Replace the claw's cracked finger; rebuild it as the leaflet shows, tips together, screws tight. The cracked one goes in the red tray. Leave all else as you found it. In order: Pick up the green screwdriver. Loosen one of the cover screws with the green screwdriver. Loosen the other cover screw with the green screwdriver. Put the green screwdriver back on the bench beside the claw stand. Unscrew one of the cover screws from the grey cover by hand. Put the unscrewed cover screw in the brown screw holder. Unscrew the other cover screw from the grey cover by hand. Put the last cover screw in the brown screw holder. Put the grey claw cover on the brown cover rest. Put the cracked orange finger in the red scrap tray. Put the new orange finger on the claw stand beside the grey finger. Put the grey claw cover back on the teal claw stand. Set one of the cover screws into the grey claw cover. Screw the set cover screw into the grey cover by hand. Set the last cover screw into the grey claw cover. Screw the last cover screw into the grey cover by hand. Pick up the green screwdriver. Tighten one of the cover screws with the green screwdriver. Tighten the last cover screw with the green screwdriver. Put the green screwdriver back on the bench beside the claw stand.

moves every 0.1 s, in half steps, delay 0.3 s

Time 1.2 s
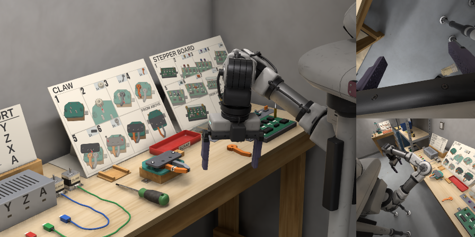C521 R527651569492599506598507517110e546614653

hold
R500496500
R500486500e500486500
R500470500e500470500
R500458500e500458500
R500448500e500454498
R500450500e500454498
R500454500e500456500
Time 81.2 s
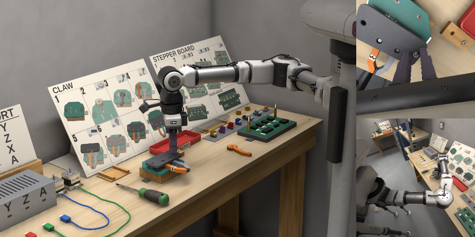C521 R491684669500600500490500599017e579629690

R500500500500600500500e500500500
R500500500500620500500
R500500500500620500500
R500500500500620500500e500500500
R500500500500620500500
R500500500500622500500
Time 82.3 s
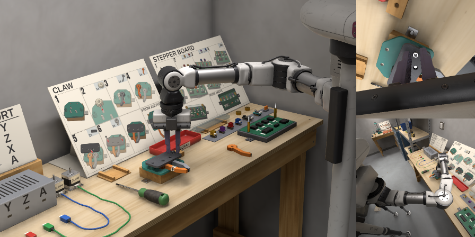C521 R491684669500600500599500485017e579630690

R500500500500620500500
R500500500500620500500e500502500
R500500500500620500500
R500500500500622500500e502506500
R500500500500622500500
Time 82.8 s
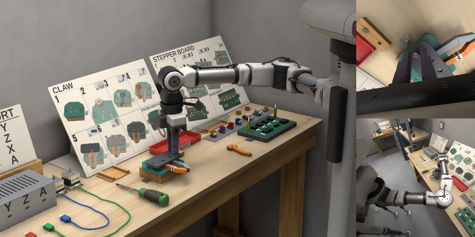C521 R491684669500600500530500405017e579631690

R500500500500620500500e502504500
R500500500498620500500
R500500500500620500500e502504500
R500500500500622500500
R500500500500622500500e500504500
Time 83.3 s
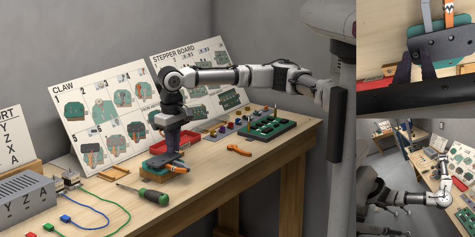C521 R491684669500600500427500432017e579632690

R500500500500620500500
R500500500500620500500e502504500
R500500500500620500500
R500500500500612500483
R500500500500572500500e500502500
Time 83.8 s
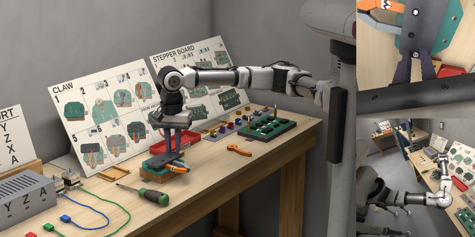C521 R491684669500600500407500536017e579634690

R500500500
R500500500500504500500
hold
hold
hold
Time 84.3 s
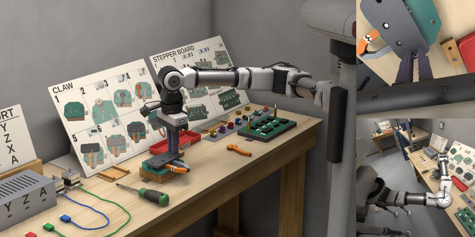C521 R491684669500600500448500586010e579635690

hold
R500500500500450500500
R500500500500400502500e504494502
R500500500500380502500
R500500500502380500500e498494500
R500500498502380500500e498492500
R500500498500380500500
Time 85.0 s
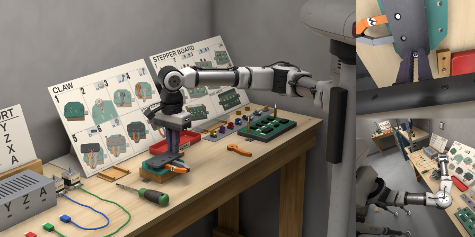C521 R491684669500600500415500553009e579635690

R500500498500378500500e498494500
R500500498500378500500
R500500498500380498500e498492500
R502500500500380498500e498490500
R502500500500378498500
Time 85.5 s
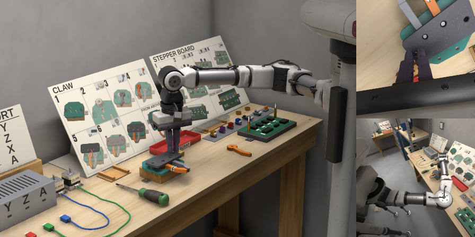C521 R491684669499600501416500446009e579633690

R502500500500378500500e498494500
R502500500500380500500
R502500500500380500500e498494500
R502500500500380500500
R502500500502380500500e498494500
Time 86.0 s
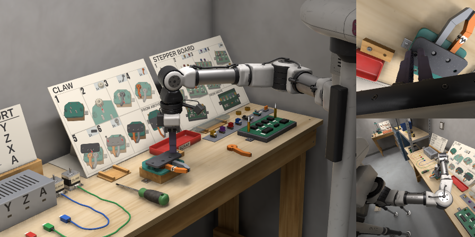C521 R491684669500600500512500401009e579632690

R500500500502378500500
R500500500500378498500e498492500
R500500500500380500500
R500500500502380500500e500496500
R500500500502380500500
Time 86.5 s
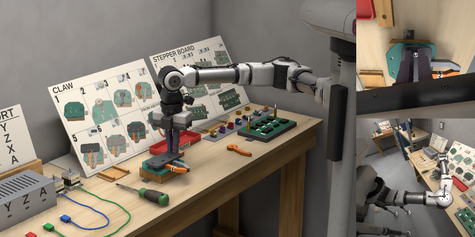C521 R491684669500600500595500468009e579631690

R500500500500378500500e500494500
R500500500500378500500
R500500500500380500500e502494502
R500500500500380500500
R500500500500388500510e500498500
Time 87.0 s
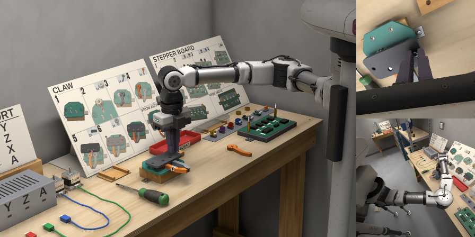C521 R491684669500600500570500571009e579630690

R500500500500428500508
hold
R500500500500496500500
hold
hold
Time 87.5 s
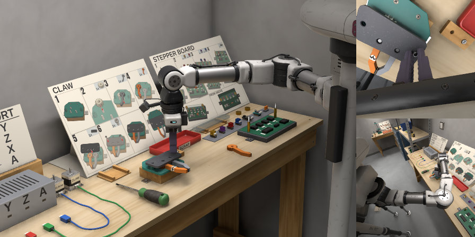C521 R492684669500600500490500600009e579629690

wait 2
R500500500500550500500
R500500500500600500500e500500500
R500500500498620500500
R500500500500620500500e500500500
R500500500500620500500
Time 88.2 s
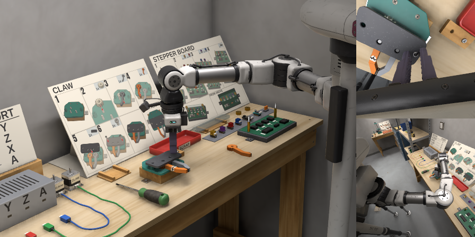C521 R492684669500600500504500600017e579629690

R500500500500622500500e500502500
R500500500500622500500
R500500500500620500500e500500500
R500500500500620500500
R500500500500622500500e500500500
